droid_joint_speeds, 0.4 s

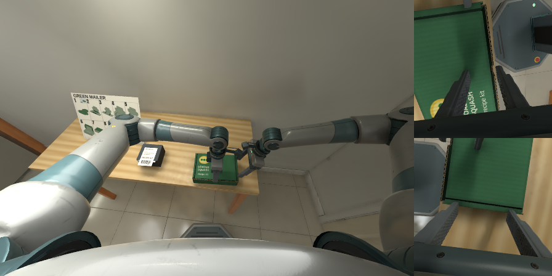R joints 80 49 -117 121 68 -48 -8, 458 -173 900, 2 31 -95, 100 -6 0, 90. L joints 66 11 -95 107 72 -87 3, 411 -43 904, -14 1 -99, -99 7 14, 48. Torso joints 850. Base. Head 0 52. Camera 129 -1 1568, 61 0 -79, 0 -100 0

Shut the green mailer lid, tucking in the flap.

[0.00, 0.00, 0.00, 0.00, 0.00, 0.00, 0.00, 0.29, 0.06, 0.01, 0.00, 0.14, -0.06, -0.05, 0.13, 0.62, 0.000, 0.000, 0.000, 0.000, 0.00, 0.00]
